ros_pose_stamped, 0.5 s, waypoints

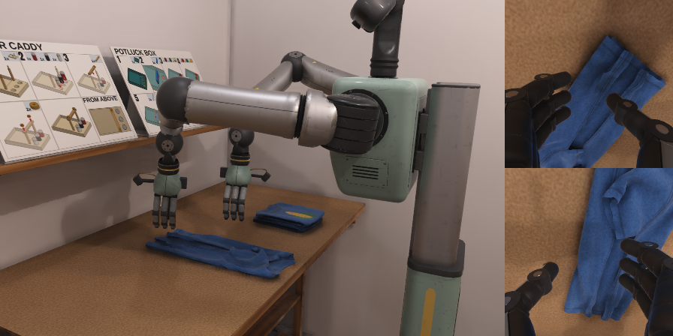R 464 -56 919, 1 5 -100, -29 96 4, 69, tips 0 -44 145, 23 43 147, 0 42 147, -23 43 147. L 617 94 910, 10 -7 -99, 45 -89 11, 39, tips 0 29 145, 23 -28 147, 0 -28 147, -23 -28 147. Base. Camera -144 1146 1363, 41 -88 -22, -90 -43 4
right_pose: {position: {x: 0.4639, y: -0.0559, z: 0.9187}, orientation: {x: -0.145, y: 0.989, z: 0.024, w: 0.009}}
right_gripper: {position: 0.0692}
right_thumb: {thumb_x: 0.0000, thumb_y: -0.0444, thumb_z: 0.1450}
right_index: {index_x: 0.0230, index_y: 0.0429, index_z: 0.1466}
right_middle: {middle_x: 0.0000, middle_y: 0.0424, middle_z: 0.1466}
right_ring: {ring_x: -0.0230, ring_y: 0.0427, ring_z: 0.1469}
left_pose: {position: {x: 0.6167, y: 0.0936, z: 0.9098}, orientation: {x: 0.971, y: 0.232, z: 0.039, w: 0.047}}
left_gripper: {position: 0.0393}
left_thumb: {thumb_x: 0.0000, thumb_y: 0.0291, thumb_z: 0.1453}
left_index: {index_x: 0.0230, index_y: -0.0277, index_z: 0.1466}
left_middle: {middle_x: 0.0000, middle_y: -0.0278, middle_z: 0.1469}
left_ring: {ring_x: -0.0230, ring_y: -0.0280, ring_z: 0.1468}
base: {forward: 0.0000, left: 0.0000, turn_left: 0.000}

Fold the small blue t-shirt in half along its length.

right_pose: {position: {x: 0.4637, y: -0.0556, z: 0.9187}, orientation: {x: -0.145, y: 0.989, z: 0.025, w: 0.009}}
right_gripper: {position: 0.0698}
right_thumb: {thumb_x: 0.0000, thumb_y: -0.0457, thumb_z: 0.1451}
right_index: {index_x: 0.0230, index_y: 0.0427, index_z: 0.1466}
right_middle: {middle_x: 0.0000, middle_y: 0.0429, middle_z: 0.1466}
right_ring: {ring_x: -0.0230, ring_y: 0.0430, ring_z: 0.1469}
left_pose: {position: {x: 0.6165, y: 0.0930, z: 0.9100}, orientation: {x: 0.971, y: 0.233, z: 0.039, w: 0.045}}
left_gripper: {position: 0.0394}
left_thumb: {thumb_x: 0.0000, thumb_y: 0.0293, thumb_z: 0.1452}
left_index: {index_x: 0.0230, index_y: -0.0278, index_z: 0.1465}
left_middle: {middle_x: 0.0000, middle_y: -0.0279, middle_z: 0.1468}
left_ring: {ring_x: -0.0230, ring_y: -0.0281, ring_z: 0.1467}
base: {forward: 0.0000, left: -0.0002, turn_left: -0.048}
